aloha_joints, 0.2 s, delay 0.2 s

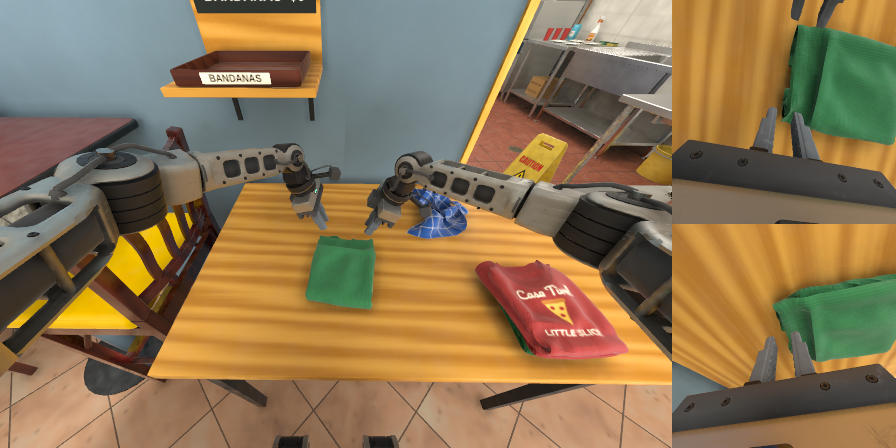R joints 72 27 -84 70 -92 65 -43, 553 -93 83, 9 34 -94, -99 14 -5, 20. L joints 82 12 -103 50 -68 62 -66, 572 36 84, 0 -34 -94, -99 12 -5, 20. Torso joints 450. Base. Head 0 45. Camera 121 0 526, 71 0 -71, 0 -100 0
[1.437, 0.205, -1.806, 0.872, -1.195, 1.078, -1.146, 0.19, 1.262, 0.477, -1.472, 1.219, -1.609, 1.138, -0.751, 0.18, 0.450, 0.000, 0.000, 0.000, -0.001, 0.786]

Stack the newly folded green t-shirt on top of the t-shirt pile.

[1.452, 0.212, -1.820, 0.888, -1.178, 1.074, -1.141, 0.19, 1.269, 0.485, -1.470, 1.237, -1.610, 1.144, -0.740, 0.18, 0.450, 0.000, 0.000, 0.000, -0.001, 0.786]
